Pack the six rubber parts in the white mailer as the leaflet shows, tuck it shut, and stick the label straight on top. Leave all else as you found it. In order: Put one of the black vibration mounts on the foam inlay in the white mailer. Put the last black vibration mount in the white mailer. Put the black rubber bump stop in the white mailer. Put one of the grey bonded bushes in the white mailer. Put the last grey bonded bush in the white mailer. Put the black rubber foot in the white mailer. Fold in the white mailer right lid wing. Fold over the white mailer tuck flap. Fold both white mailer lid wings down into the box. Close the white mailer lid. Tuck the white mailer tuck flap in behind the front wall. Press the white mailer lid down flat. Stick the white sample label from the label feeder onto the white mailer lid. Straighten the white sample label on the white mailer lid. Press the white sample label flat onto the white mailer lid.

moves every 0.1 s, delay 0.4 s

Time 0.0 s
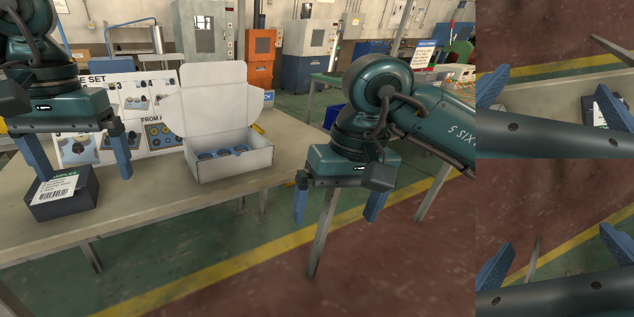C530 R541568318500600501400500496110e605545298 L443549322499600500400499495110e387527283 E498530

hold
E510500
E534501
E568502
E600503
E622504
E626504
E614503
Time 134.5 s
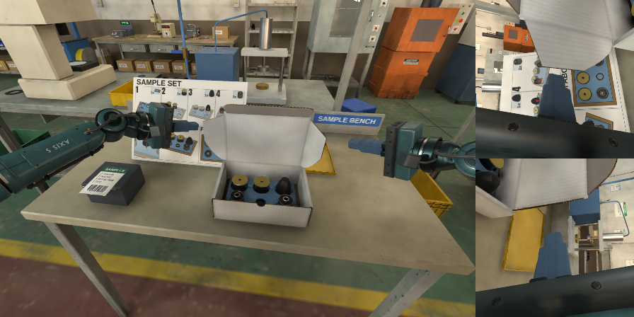C536 R570570366442530576481405524000e630555255 L472572395577530557476595481000e393560297 E507536

R481506517 L508498509
R478506519 L510499509
R478506520 L509499508501500500500
R480507517 L508501506
R484504507 L507503506
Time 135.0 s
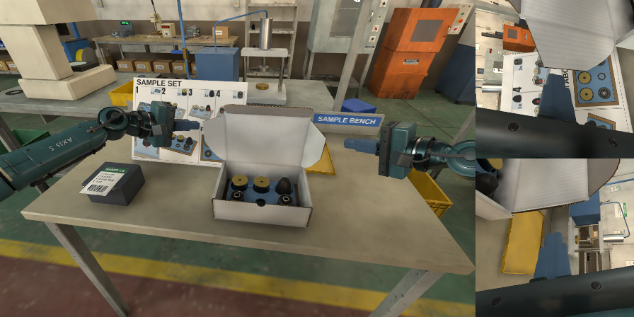C536 R565572370441530575482404523000e627557260 L474572397576531557475595481000e395559299 E507536

R486501496 L508504506
R486500492 L507502505
R485499494 L505501502
R485499496 L501501497
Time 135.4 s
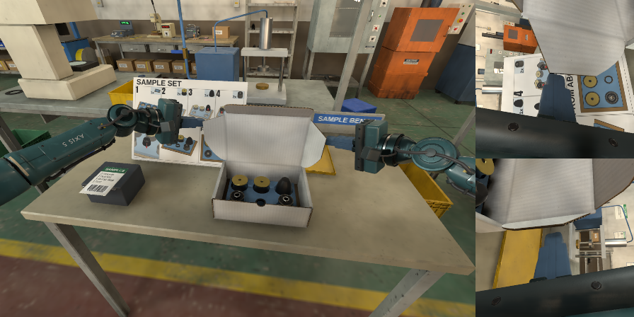C536 R556574376441529575482404523000e623557268 L477572400576531557475595482000e399560302 E507536

R487500498e498492505 L499500490
R491500498 L497500485
R494500498 L498500483
R496500497 L500502481
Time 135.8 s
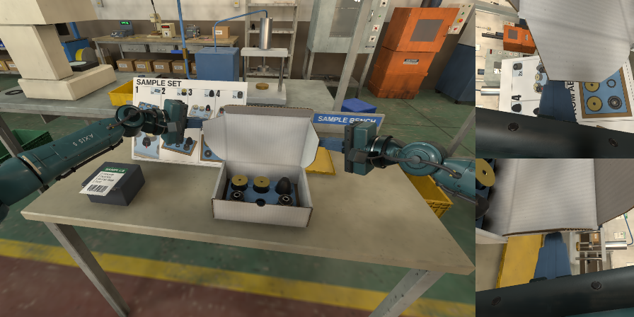C536 R550574374441530575482404523000e623555269 L479573401576531557475595482000e400560303 E507536

R497500497500500500500 L502502479
R498500498 L506502479
R498500499 L509501480e492491495
R498501499 L511501483
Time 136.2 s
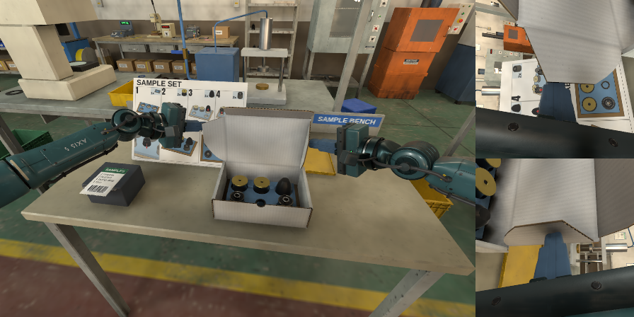C536 R548575373441530575482404523000e622553270 L478574395576531557475595482000e395559299 E507536

L512501485
L512500488500501500500
L513500490
L514500492
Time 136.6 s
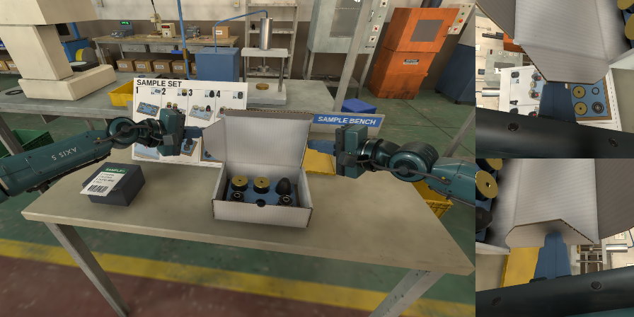C536 R547575372442530575482404523000e623554270 L481575386576531557475595482000e391556296 E507536

L514500493
L513499494e504489506
L512499496
L509499498
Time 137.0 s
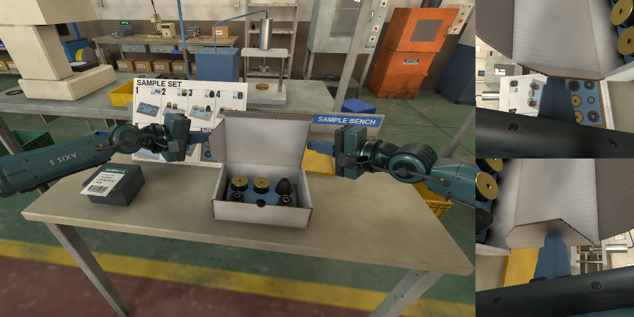C536 R547575372441530575482404523000e623554270 L485575382576531557475595482000e391553297 E507536

L506500499
L504500499
hold
hold
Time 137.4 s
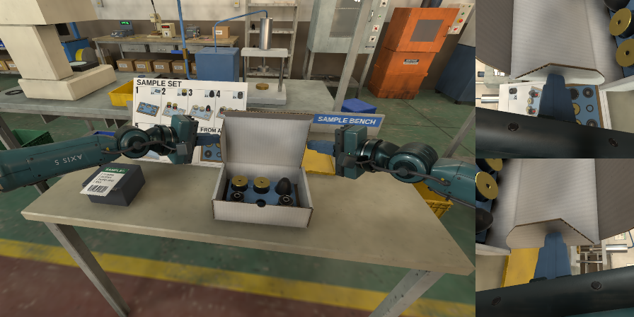C536 R547575372441530575482404523000e623554270 L490575380576531557475595482000e392550299 E507536

hold
R499502498 L501501496
R499503495 L500503493
R498505492 L500505491
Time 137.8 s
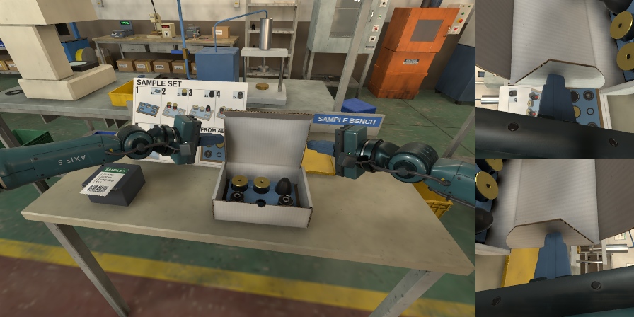C536 R547575372441530575482404523000e623554270 L490575380576530557475595482000e392549299 E507536

R498507490 L500506489
R497509488 L500508487
R498510487 L500510486
R498511487 L499512487
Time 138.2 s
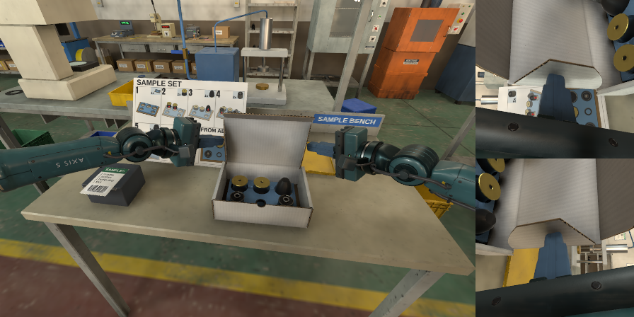C536 R547576370441529576482404523000e623555269 L490576378577530557475595482000e391549298 E507536

R498512488 L499513487
R498513489 L498513488
R499513489 L499513489
R499513490 L500513490
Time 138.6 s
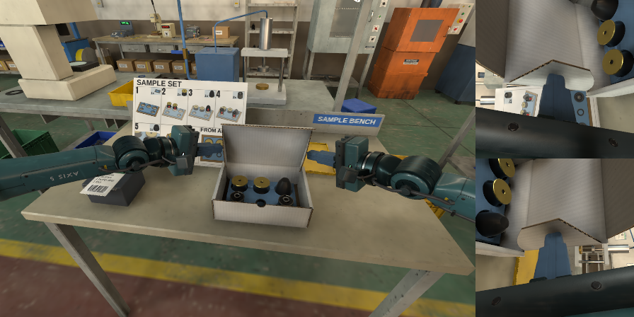C536 R546580365442529576482404523000e625558265 L490579373577530557475595482000e389552295 E507536

R499513491 L500514491
R499513492 L499515492
R499514492 L498514493
R499515493 L499514493
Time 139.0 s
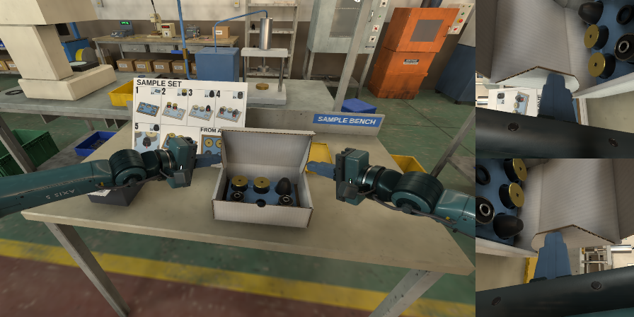C536 R546585360441530575482404524000e625563261 L489585368577530556475595482000e387558292 E507536

R500515494 L499515494
R500514495 L499515495
R500514496 L499513496
R500511497 L500510497
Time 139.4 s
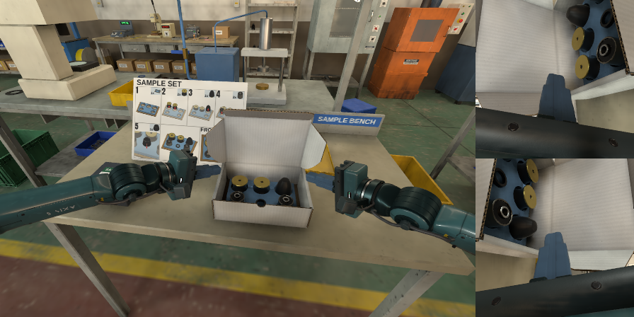C536 R545592357441530575482404524000e625567258 L488591364577531556475595482000e386563289 E507536

R500508498 L500508498
L500505499
hold
hold
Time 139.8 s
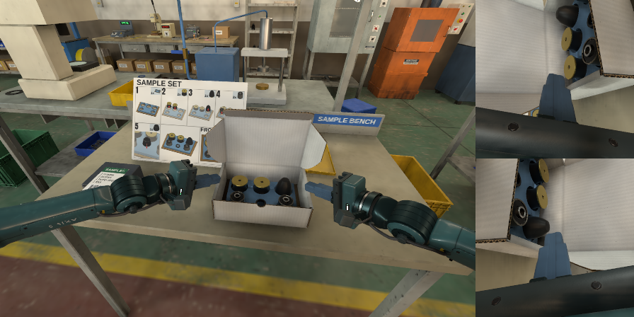C536 R545597355441530575482404524000e625570256 L488596363577531556475595482000e386567287 E507536

hold
R504497500498500498500 L496496502498500502500
R510493501495500496540 L491492504496500505540
R517488502492500493540 L484488506494500508540
R523487502489501492540e510455506 L479486507492500511540e494462505
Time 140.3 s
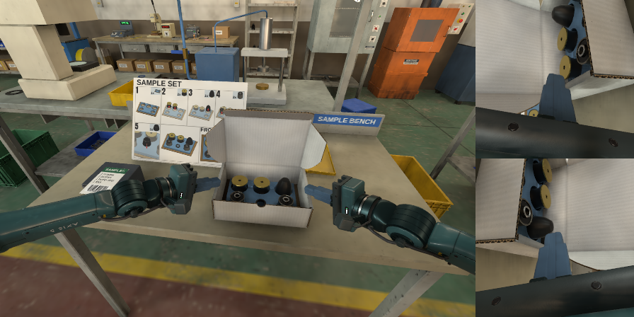C536 R545598355441530575482404523000e625571256 L488597362577531556475595482000e386568287 E507536

R527484502488501491540 L475483509490499512540
R528483503487500491540 L476482510489500512540
R522483506487497495540 L480481514488503508540
R515483511486494500536 L486481518487506504535
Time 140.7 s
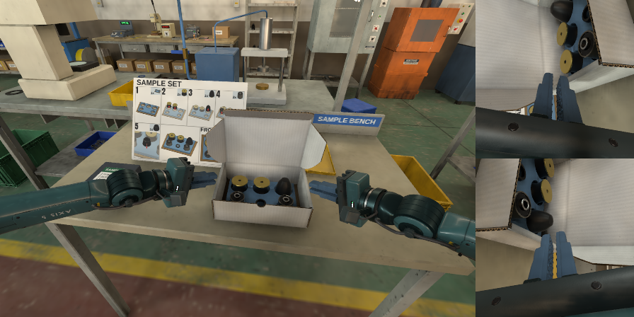C536 R552594355445542572474409533020e628558258 L482593365572543554465590475021e384554289 E507536

R511481515486492503500 L491482519486508500500
R510480517487491505500 L493481520486508499500
R510480517487491506500 L493480520486508498500
R509479518487492505500 L494480521487508498500
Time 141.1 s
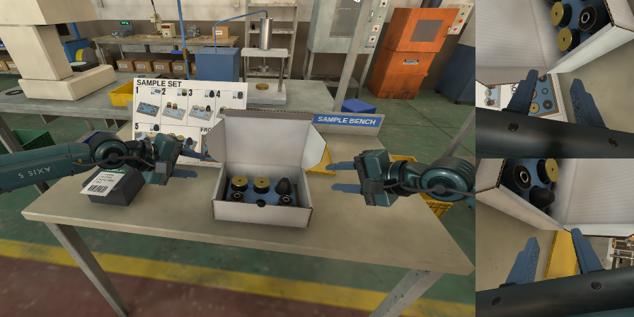C536 R561588357447558563466418547051e628548261 L474586370568559545454581463052e385548292 E507536

R502479520491494504500 L502481521490506499500
R494481523495497502500 L511482522494503499500
R488485525 L518484521498501500500
R484487525499500500500 L521487520
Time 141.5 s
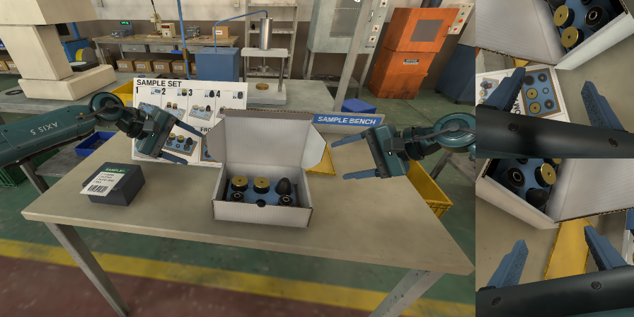C536 R565579364436564543465426558074e622547272 L471578378573564524451573453074e394546301 E507536

R479493521 L525493515
R477498517 L527498510
R480501512 L523501506
R484500508 L517501503500500500500
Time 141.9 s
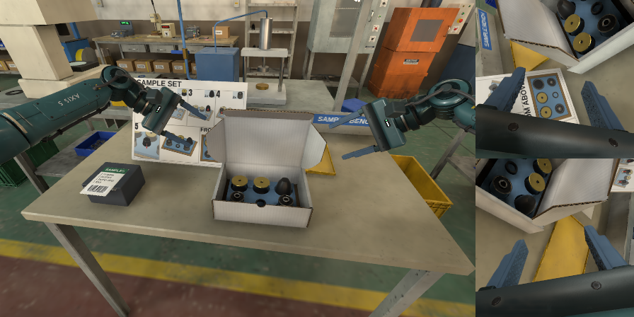C536 R562571374433565536464430561074e613544283 L476571387574565515449570450074e407543310 E507536

R489501503 L510501500
R493500499 L505501497e498497500
R494500496 L503501496
R493500495 L503500496
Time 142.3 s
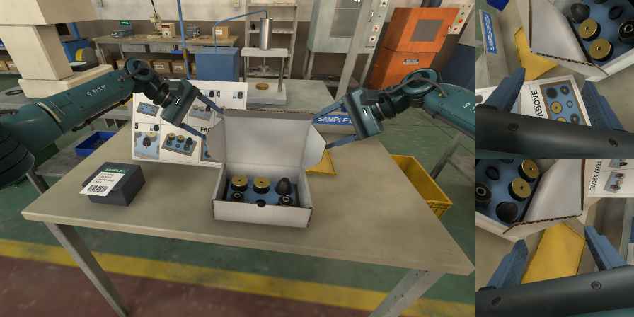C536 R554570380433565535465430562074e606544289 L486570391574565515449570450074e415543314 E507536

R491501496 L504500496
R491501498 L505501495
R490500499 L506501495
R490500499 L507501494
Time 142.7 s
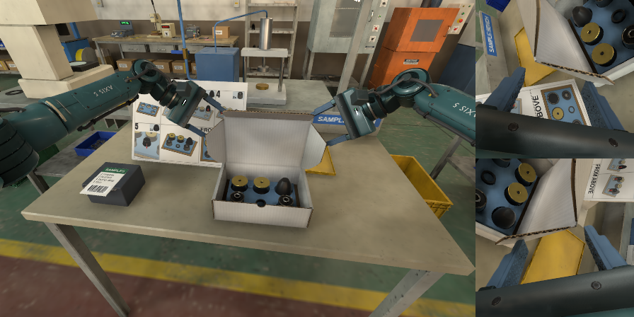C536 R550570380433565536465430562074e606544289 L488570390574565515449570450074e414542314 E507536

R491500500 L508500495
R493500501 L509500496
R495500501 L509500497
L508500498
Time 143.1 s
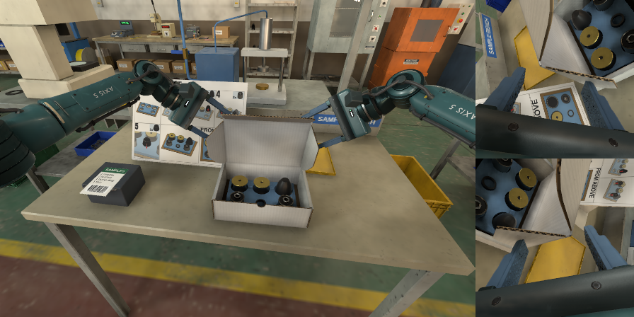C536 R547571379433565536465430562074e606544289 L490570388574565515449570450074e413542313 E507536

R498500500 L507499499
R498500500 L506499499
L505499500
hold
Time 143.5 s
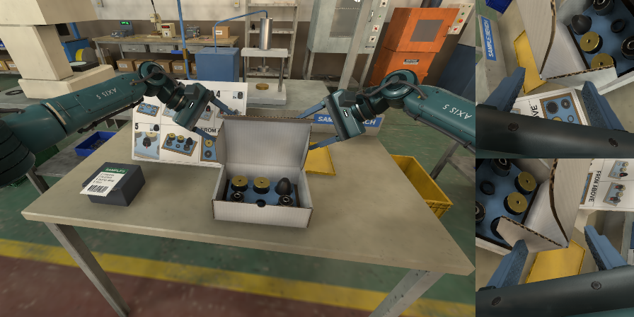C536 R545571379433565535464430562074e605544290 L494571386574565515449570450074e414542313 E507536

L502499500
hold
hold
hold
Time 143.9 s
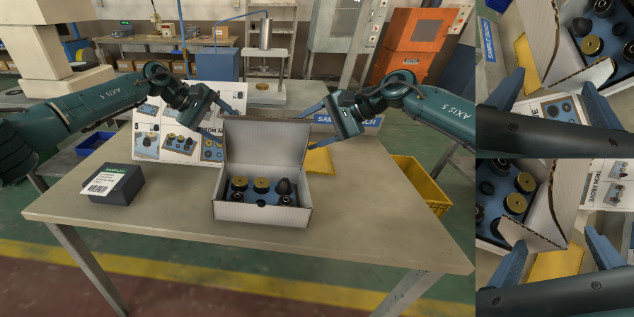C536 R544571379433565536464430562074e605544290 L496571386574566515448570450074e415542314 E507536

R499500499501500500500 L501500499
R499501497502500500500 L501500498501500499500
R499501495502500500500 L501501496502499498500
R499501494502500501500 L500501496503499498500
R499500494503500501500 L500501495503500498500
R499500494503500500500 L500501495503500499500
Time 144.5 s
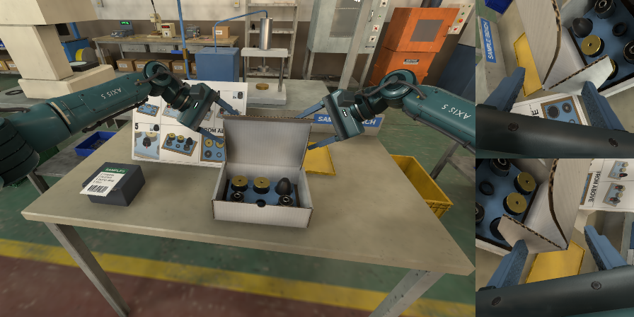C536 R544571379433565536464429561074e606544289 L496571386574566515448570450074e414542314 E507536

R499501495503500500500 L501501495503500499500
R499501495503500500500 L501502495503500499500
R499502495503500500500 L500502494503500499500
R499502494503500500500e507497494 L500502494503500499500
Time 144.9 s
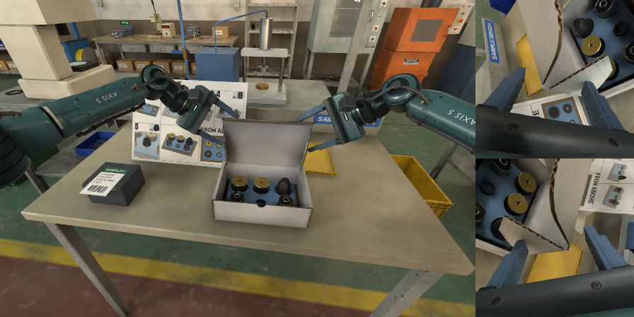C536 R544571377433563539464427558074e609545287 L496571384575564518450573453074e410543312 E507536

R498502495503500500500 L501502494503500499500
R499501495503500500500 L501502495503500499500
R499501495503500500500 L501502495503500499500
R499502495503500500500 L500503494503500499500
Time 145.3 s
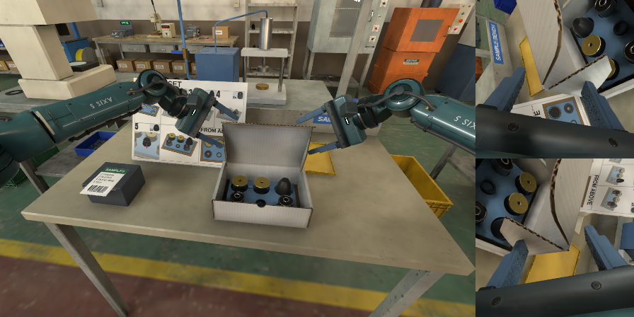C536 R544572375433562541464425555074e612545284 L495572382575562521450575457074e407544310 E507536

R499502495503500500500 L500503494503500499500
R499502495504500500500 L500503494503500499500
R499502495504500500500 L500503495503500500500
R499503495503500500500 L500503495503500500500
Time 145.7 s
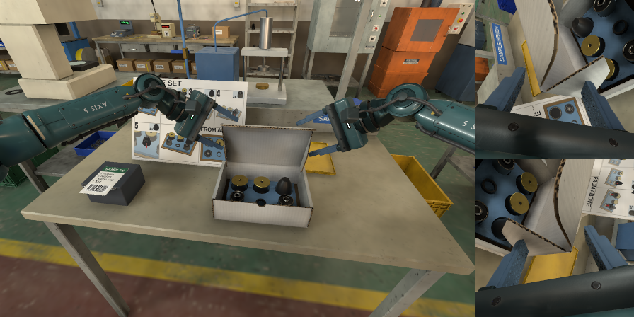C536 R543572372434560545463422551074e614544282 L495572380576560525451578461074e404544309 E507536

R499503495503500500500 L500502495503500499500
R499503495503500499500 L500502495503500499500e493498495
R500503495503500499500 L500502495503500499500
R499503495503500500500 L500502495503500499500
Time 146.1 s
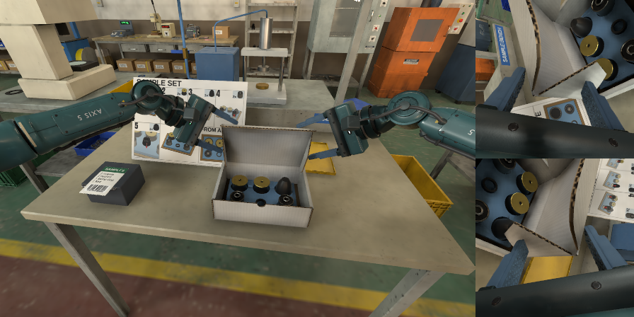C536 R543573371434558548463420547074e616545279 L495573378576559527451580465074e402545307 E507536

R499504495503500500500 L500503495503500499500
R499503495503500500500 L500503495503500499500
R499503495503500500500 L500503495503500499500
R499503495503500499500 L500503496503500500500
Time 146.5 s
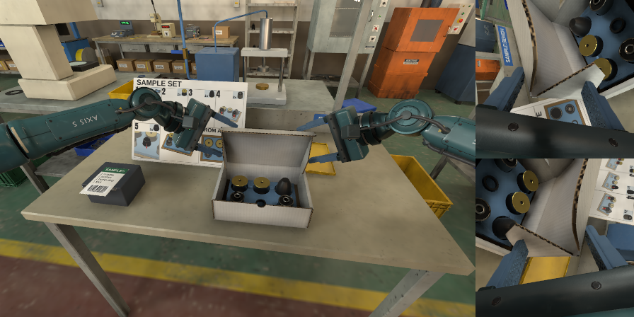C536 R543574369435557550462418543074e618546277 L495574376577557530452582468074e399545305 E507536

R499503495503500499500 L499503496503500500500
R499503495503500500500 L499503496503500499500
R499503495503500500500 L499503495503500499500
R499504495503499499500 L500503495503500499500
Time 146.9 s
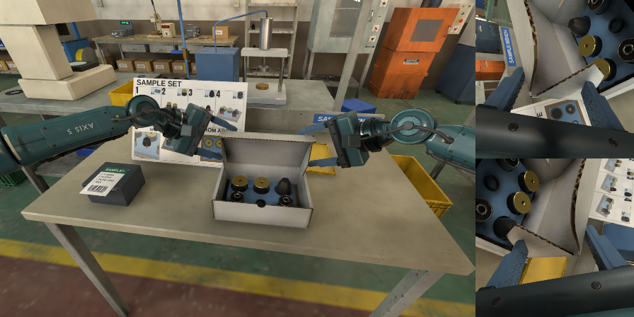C536 R543576366435554554462416539074e620546275 L495576374577555533452584473074e397546303 E507536

R499504495503499500500 L500503495503500499500
R499504495503500500500 L500503495503500499500
R499503496503500499500 L500502495503500499500
R499503496503500499500 L500502496503500500500
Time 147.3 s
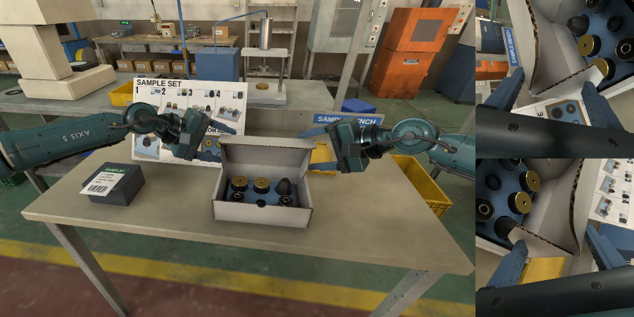C536 R542577365436552556461415535074e621547273 L494577372577553535453585476074e395547302 E507536

R499503496504500500500 L500503496504500500500
R499504495504500500500 L499504496504500499500
R499504496503500500500 L499504496503500499500
R498504496503500499500 L500504496503500499500
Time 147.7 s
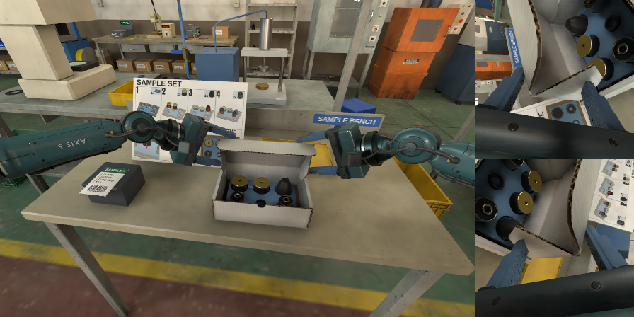C536 R542578363436550558460413530074e623548271 L494578370578550538454587481074e393547300 E507536

R498504496503500499500 L501504496503500499500
R498504496503500500500 L500504496503500499500
R499503496503500500500 L500503496503500500500
R499504496503500500500 L501503496503500500500
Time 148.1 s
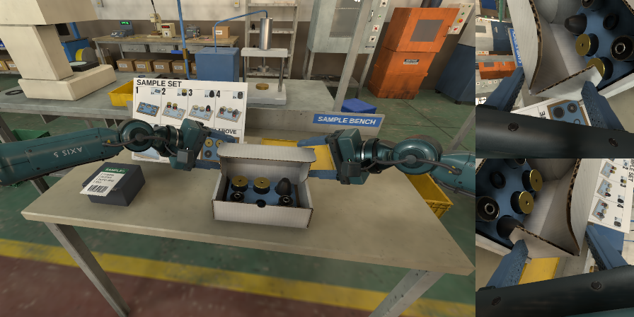C536 R542580361436547561460412526074e624548269 L494579369578548541454588485074e392548299 E507536

R499504496503500500500 L501503496503500499500
R499504496503500499500 L501504496503500499500
R499504496503500499500 L500504496503500499500
R499504496503499500500 L500504496503500499500
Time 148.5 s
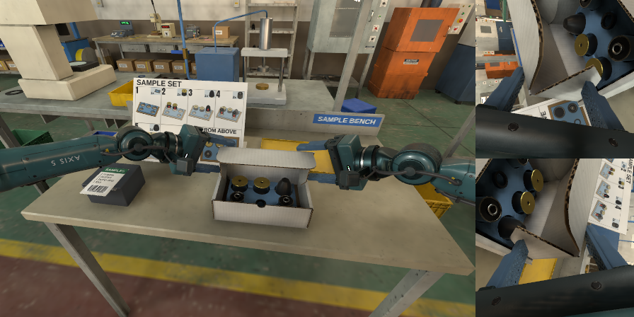C536 R542581360437545563459411522074e625549268 L494581367578545543455588489074e391549298 E507536

R499504497503499500500 L500504496503500499500
R499504497503500500500 L500504496503500499500
R499505497504500499500 L500504496503500500500
R499505497503500499500 L500504496503500500500
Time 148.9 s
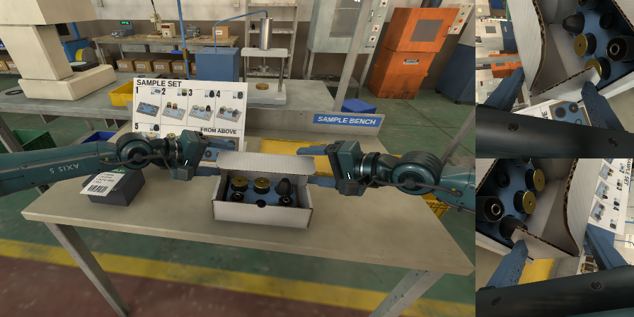C536 R541583358437542565459411518074e625550266 L494582365578542545456589493074e390550296 E507536

R499505497503500500500 L500504496503500499500
R499505497503500500500 L500504497503500499500
R499505498503500499500 L500504497503500499500
R499505498503500499500 L500504497503500499500
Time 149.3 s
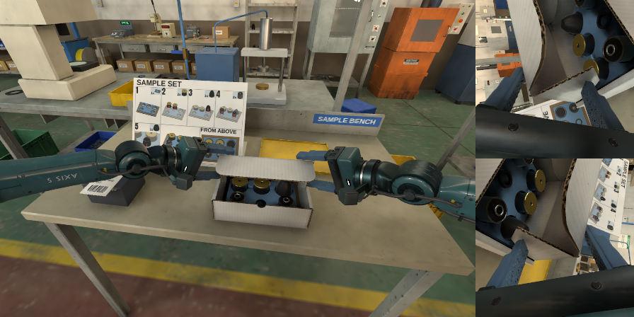C536 R541585357437539567458410513074e626552265 L494584364579540548456590498074e389551295 E507536

R499505497503500500500 L500505497503500499500e499504498
R499505497503500500500 L501504497503500499500
R499504497503500500500 L501504497503500500500
R499504497503500500500 L501504497503500500500
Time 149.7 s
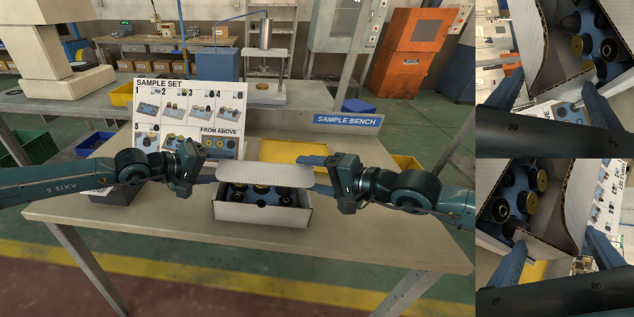C536 R541586356437537569457410509074e626555264 L493586363579537549457590502074e388553294 E507536

R499504498503500500500 L500503498503500499500
L500502498
hold
hold
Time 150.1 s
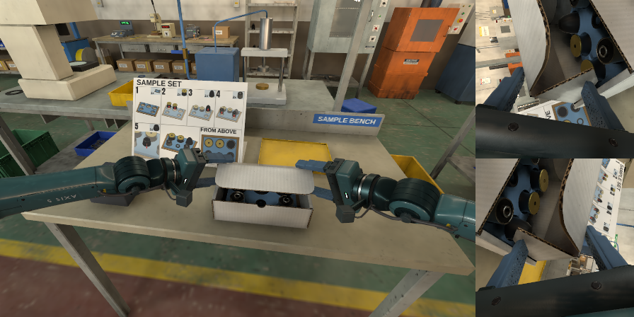C536 R541588355438534570457410505074e626559262 L493588362579534551457590506074e387557293 E507536

R503497495
R507494491
R510490488499502500500
R510486487496504500490
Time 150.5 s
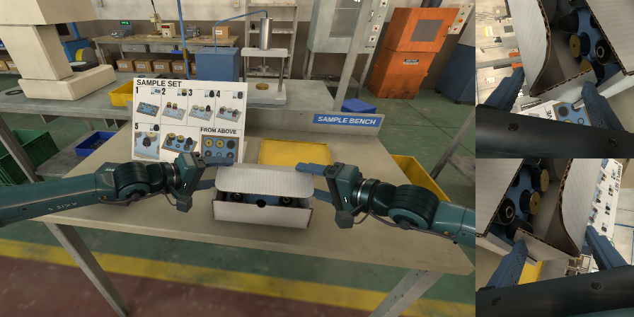C536 R541589354438532571457410503074e626561261 L493588361579532552458590508074e387558292 E507536

R508483489493507500500e505492491
R506481492491510500500
R504480493490511500500
R504480493490511500500
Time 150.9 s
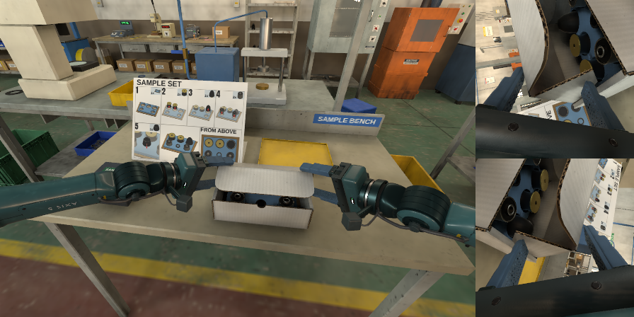C536 R544586351439533572457410505074e629558256 L493588361579532552458590508074e387558292 E507536

R501482494490512499500
R496485495490512499500
R487490496490511500500
R478495497490511500500
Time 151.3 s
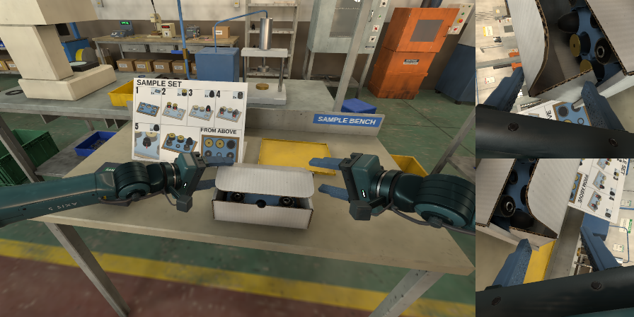C536 R546578347449543575459412523064e630555256 L493588361579532552458590508074e387558292 E507536

R474498499490511500500
R473498499491512500500
R473499500491512500500
R472500500491511499500
